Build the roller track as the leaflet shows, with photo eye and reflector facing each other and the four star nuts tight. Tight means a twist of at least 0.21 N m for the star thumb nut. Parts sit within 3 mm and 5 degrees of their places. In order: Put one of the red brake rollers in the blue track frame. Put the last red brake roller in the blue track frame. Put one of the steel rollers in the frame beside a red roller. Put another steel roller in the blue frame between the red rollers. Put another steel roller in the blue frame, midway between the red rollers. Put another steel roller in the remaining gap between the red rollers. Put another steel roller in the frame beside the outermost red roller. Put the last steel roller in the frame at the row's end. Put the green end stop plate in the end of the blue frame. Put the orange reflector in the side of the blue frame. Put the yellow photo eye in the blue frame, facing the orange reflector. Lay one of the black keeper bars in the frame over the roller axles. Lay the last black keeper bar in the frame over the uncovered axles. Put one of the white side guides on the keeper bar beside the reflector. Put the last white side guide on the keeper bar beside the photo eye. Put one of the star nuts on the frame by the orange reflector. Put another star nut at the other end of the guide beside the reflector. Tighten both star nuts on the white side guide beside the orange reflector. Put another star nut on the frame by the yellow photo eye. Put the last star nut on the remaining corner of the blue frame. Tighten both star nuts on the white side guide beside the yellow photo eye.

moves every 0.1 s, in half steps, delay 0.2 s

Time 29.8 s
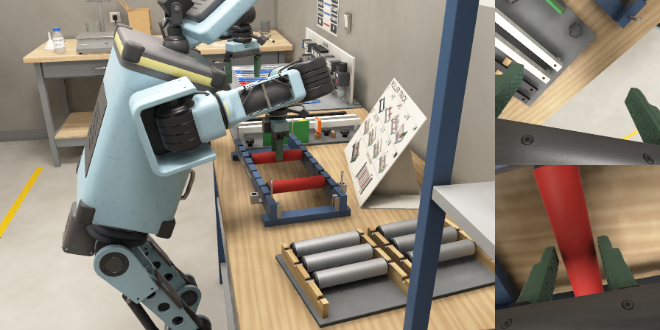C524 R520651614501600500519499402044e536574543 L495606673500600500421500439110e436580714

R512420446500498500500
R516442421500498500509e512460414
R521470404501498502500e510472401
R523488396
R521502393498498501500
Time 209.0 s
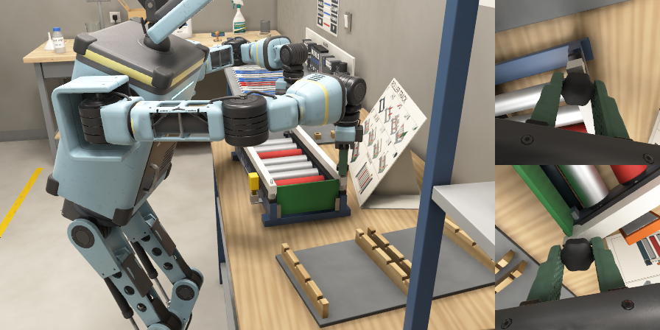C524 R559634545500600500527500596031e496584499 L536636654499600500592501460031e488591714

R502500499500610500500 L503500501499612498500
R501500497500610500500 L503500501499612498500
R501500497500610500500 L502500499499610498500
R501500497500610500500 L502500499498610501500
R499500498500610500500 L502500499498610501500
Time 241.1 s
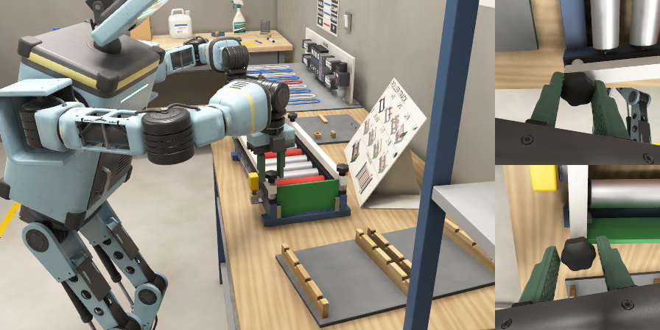C524 R512634535500600500591500541040e458584479 L489635645500600500486500401031e453589713

hold
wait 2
R498500501500546500500 L500502500500544500500
R498500501500592500500 L500502500500590500500
R500500500500608500500 L500502500500606500500e500494500
R500500500500608500500 L500502500500608500500
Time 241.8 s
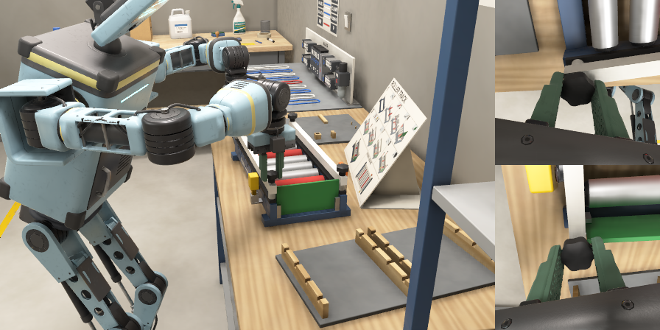C524 R512634535500600500596500528031e458584479 L489635645500600500473500404031e453589713

R500500500500608500500e500490500 L500502500500608500500
R500500500500608500500 L500502500500608500500
R500500500500610500500 L500502500500608500500
R500500500500610500500 L500502500500608500500
R500500500500608500500 L500502500500608500500
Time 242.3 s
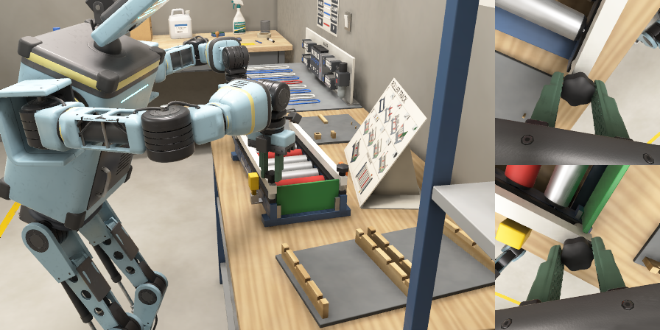C524 R512634535500600500574500433031e458582479 L489635645500600500404500472031e453589713

R500500500500608500500 L500502500500608500500
R500500500500610500500 L500502500500606500500e500494500
R500500500500610500500 L500502500500606500500
R500500500500608500500e502490504 L500502500500608500500
R500500500500608500500 L500502500500608500500
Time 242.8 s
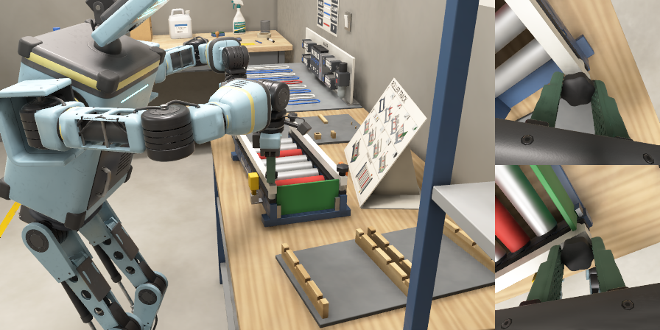C524 R512634535501600500480500402031e458582479 L489635645500600500426500567031e453589713

R499500498500608500500 L502502499500608500500
R499500498500608500500 L502502499500608500500
R499500498501610502500 L502502499500608500500
R499500498500606500500 L502502499500602500500
R499500498500582500500 L502502499500580500500
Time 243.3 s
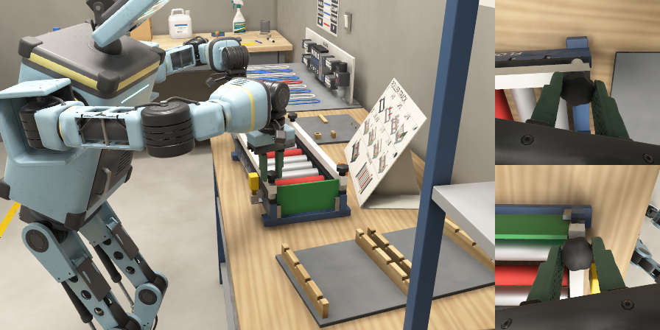C524 R512634535501600500406500467031e458580479 L489635645500600500519500598031e453589713

R499500498500554500510e497488499 L502502499500556500510
R499500498500528500508 L502502499500528500508
L502500499500508500500
L500500500
hold
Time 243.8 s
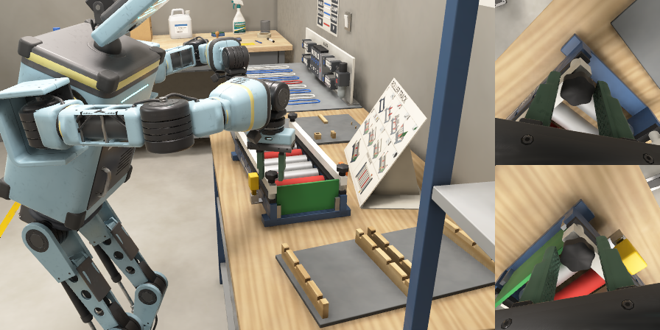C524 R512634535501600500405501532039e458578479 L489636645500600500574500567039e453589712

hold
R500500500500454500500 L500500500500454500500
R500500500500408500500 L500500500500408500500
R500500500500392500500 L500500500500392500500e500494500
R500500500500390500500 L500500500500390500500
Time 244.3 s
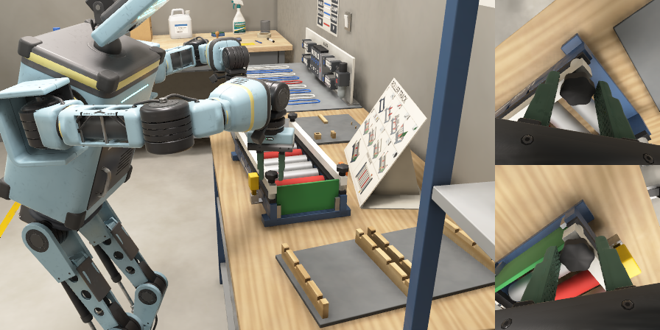C524 R512634535500600500400500509039e458579479 L489636645500600500557500583039e453589713

R500500500500390500500 L500498500500390500500
R502498499500390500500 L500500500500390500500
R500500500500390500500 L500502500500390500500
R500502500500390500500 L500500500500390500500
R500502500500390500500 L500500500500390500500
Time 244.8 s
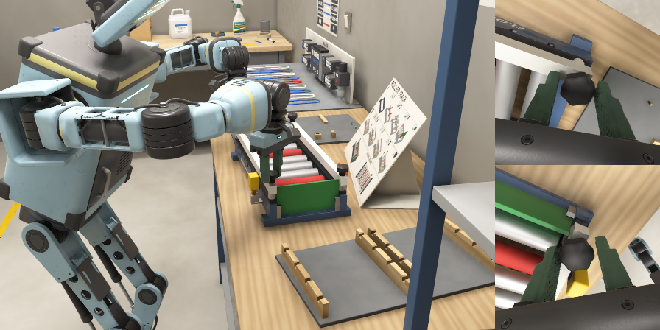C524 R512634535500600500442500418039e458581479 L489636645500600500457500590039e453589713

R500500500500390500500 L500500500500390500500e500494500
R500498500500390500500 L500500500500390500500
R500500500500390500500 L500500500500390500500
R500502500500390500500 L500500500501390502500
R500500500502390499500 L500500500500390500500
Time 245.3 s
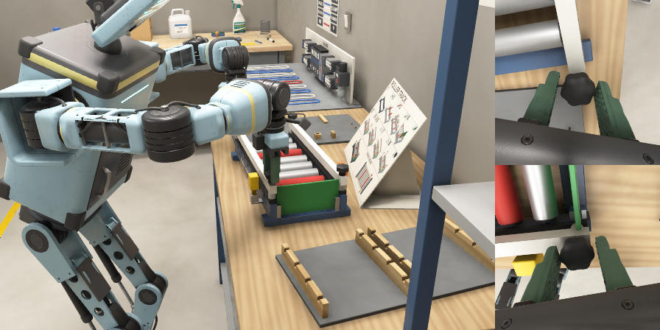C524 R512634535500600500542500409039e459583479 L489636645500600500400500508039e452589713

R500500500502390499500e499496498 L500500500500390500500
R500500500500390500500 L500500500500390500500
R500498500500390500500 L500500500500390500500
R500500500500390500500 L500500500500390500500
R500500500500390500500 L499500498498390501500e498494501
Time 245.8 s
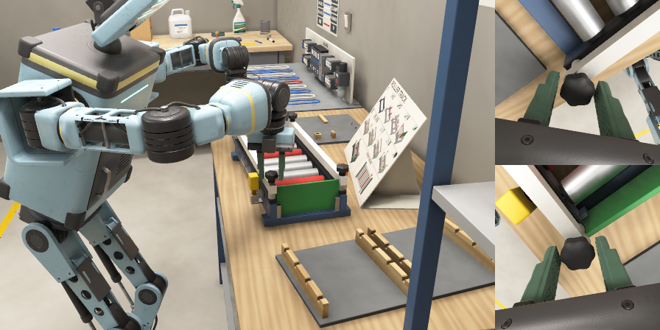C524 R512634535500600500600500491039e458583479 L489636645500600500443500418039e453589712

R500500500500390500500 L499500498498390501500
R500500500500392500500 L500500500500390500500
R500502500500392500500 L500500500500390500500
R500500500500390500500 L500500500500392500500
R500500500500390500500 L500500500500392500500
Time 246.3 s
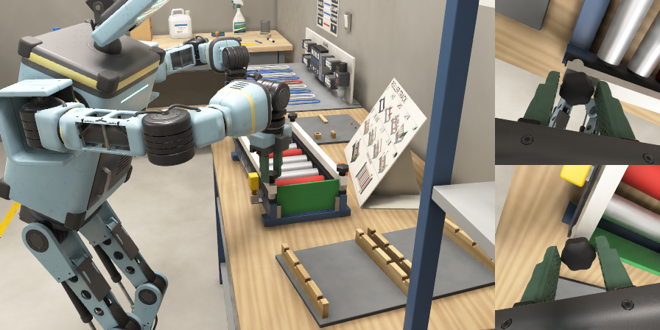C524 R512634535500600500559500581039e459584479 L489636645500600500542500409039e453589713

R500500500500390500500 L500500500500390500500
R500500500500394500500 L500500500500394500500e500494500
R500500500500416500500 L500500500500416500500
R500500500500444500500 L500498500500444500500
R500500500500472500500 L500500500500472500500
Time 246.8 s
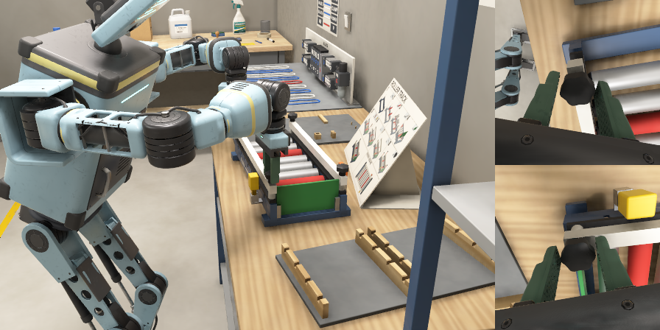C524 R512634535500600500462500593039e459585479 L489636645500600500599500487039e453589713

hold
hold
R500500500500500500482 L500500500500500500482
hold
hold
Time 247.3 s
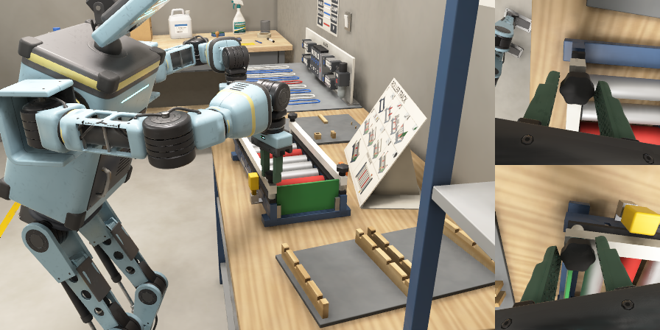C524 R512634535500600500446500584039e459585479 L489635645500600500600500506038e453588713

hold
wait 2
R500500500500548500500 L500500500500546500500
R500500500500594500500e500492500 L500500500500594500500
R500500500500608500500 L500500500500610500500
R500500500500610500500 L501500502500610500500
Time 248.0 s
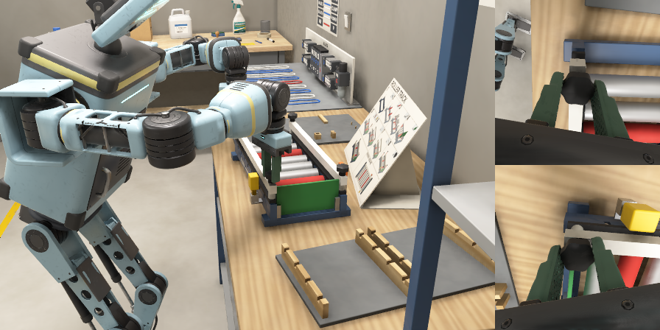C524 R512634535500600500458500591031e459585479 L489635645500600500600500492031e453588713

R500500500500610500500 L501500502500610500500
R500500500500610500500 L503500501500610500500
R500500500500610500500 L502500499500610500500e499494503
R500500500500610500500 L502500499500610500500
R500500500500610500500 L502500499500610500500
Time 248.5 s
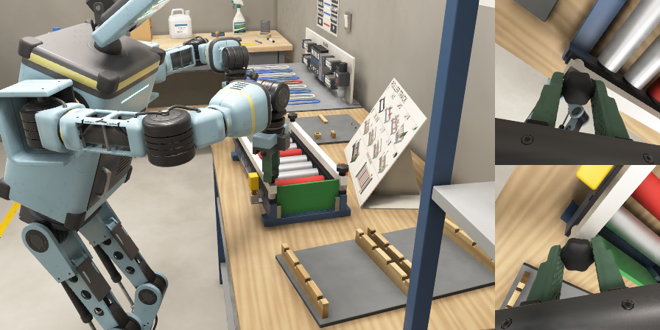C524 R512634535501600500557500582031e459584479 L489635645499600500543500410031e453589713

R499500498500610500500e500492500 L502500499500610500500
R499500498501610502500 L502500499500610500500
R499500498501610502500 L502500499500610500500
R499500498500610500500 L502500499500610500500
R499500498500610500500 L502500499500610500500
